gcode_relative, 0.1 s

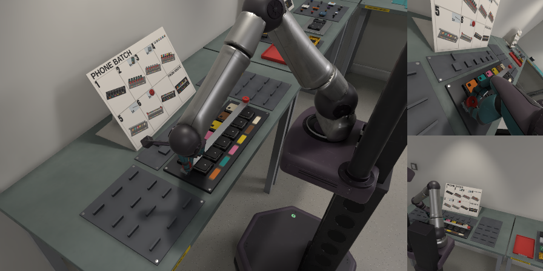R 382 295 43, -1 -1 -100, 47 -88 0, 18, tips 13 30 124, 23 64 125, 5 61 125, -10 43 56, -22 42 51. Camera 5 819 737, 39 -64 -67, -85 -52 0

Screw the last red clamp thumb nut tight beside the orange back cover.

G91 G1 X-0.7 Y-0.1 Z0.1 A0.1 B0.1 C-0.8 S2.8
